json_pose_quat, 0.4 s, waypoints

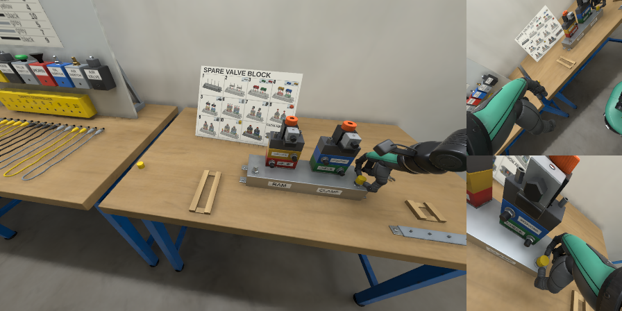R 459 -436 62, -4 6 -100, 97 -25 -5, 16, tips 18 25 107, 18 67 107, 6 45 63, -10 43 57, -22 42 51. L 269 330 301, -1 0 -100, -86 50 1, 55, tips 15 -12 124, 24 -81 125, 6 -82 126, -9 -40 66, -22 -39 59. Base. Camera 183 -11 429, 76 -10 -65, -11 -99 2
{"right": {"position": [0.459, -0.436, 0.062], "rotation": [0.034, -0.791, -0.610, -0.004], "gripper": 0.016, "thumb": [0.018, 0.025, 0.107], "index": [0.018, 0.067, 0.107], "middle": [0.006, 0.045, 0.063], "ring": [-0.010, 0.043, 0.057], "little": [-0.022, 0.042, 0.051]}, "left": {"position": [0.269, 0.330, 0.301], "rotation": [0.003, 0.498, -0.867, -0.003], "gripper": 0.055, "thumb": [0.015, -0.012, 0.124], "index": [0.024, -0.081, 0.125], "middle": [0.006, -0.082, 0.126], "ring": [-0.009, -0.040, 0.066], "little": [-0.022, -0.039, 0.059]}, "base": [0.000, 0.000, 0.000]}

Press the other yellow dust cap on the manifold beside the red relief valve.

{"right": {"position": [0.459, -0.435, 0.062], "rotation": [0.034, -0.791, -0.611, -0.004], "gripper": 0.024, "thumb": [0.017, 0.020, 0.106], "index": [0.017, 0.073, 0.107], "middle": [0.006, 0.044, 0.073], "ring": [-0.010, 0.042, 0.062], "little": [-0.021, 0.040, 0.057]}, "left": {"thumb": [0.015, -0.011, 0.124], "middle": [0.006, -0.082, 0.125], "ring": [-0.009, -0.040, 0.065]}}
